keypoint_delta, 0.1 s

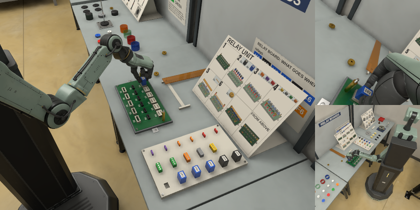R -72 728 910, 2 100 1, 94 -2 34, 5, tips 19 39 149, 21 74 150, 8 54 75, -14 51 67. Base. Camera 784, 0 71 71, 100 1 0

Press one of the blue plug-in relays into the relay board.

R500498500496500499504500502t500500500i500500500m500500500r500500500 B500500500
